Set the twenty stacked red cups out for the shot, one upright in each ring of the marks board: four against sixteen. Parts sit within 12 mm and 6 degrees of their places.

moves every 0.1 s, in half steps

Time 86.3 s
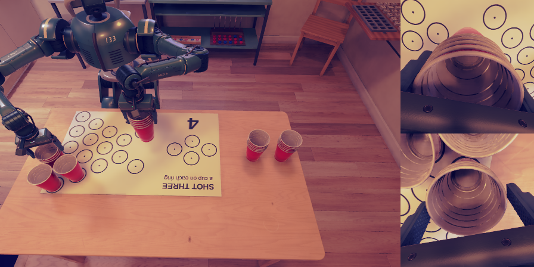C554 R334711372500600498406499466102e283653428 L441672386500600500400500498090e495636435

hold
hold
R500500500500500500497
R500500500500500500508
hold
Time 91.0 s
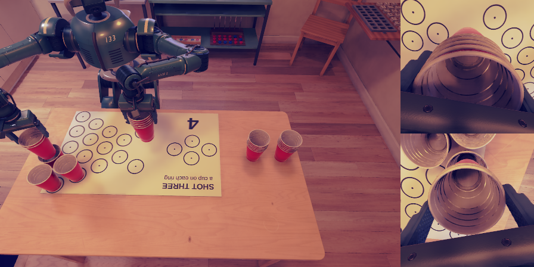C554 R335682372500600497405499468091e284641428 L441672386500600500400500498090e495636435

R520456512500516500500
R526476516500522500500
R530490518500524500500
R532496518502526500500
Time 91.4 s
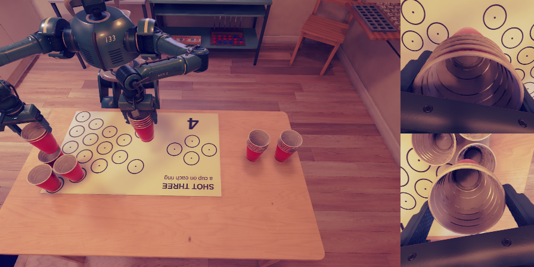C554 R340678376500600498401499483091e286638427 L441672386500600500400500498090e495636435

R532496520502528500500
R532498520500528500500
R530500518500526500500
R528500516500526500500
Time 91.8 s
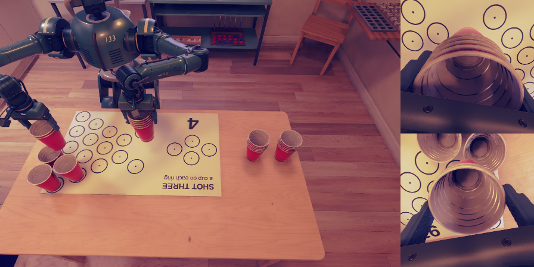C554 R346677380499600498400499503091e288637426 L441672386500600500400500498090e495636435

R528498518500526500500
R528498518500526500500
R528498516500526500500
R528504514500526500500e512492496
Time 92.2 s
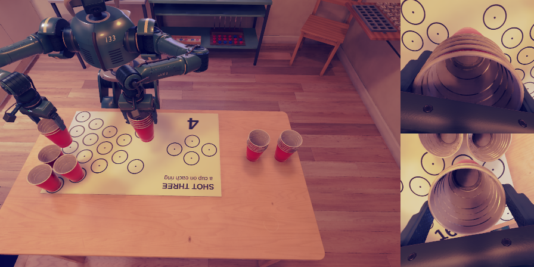C554 R352677383498600498403499523091e291636425 L441672386500600500400500498090e495636435

R526514516500524498500e508496498
R520534514500518498500
R512554508500512500500
R508572502
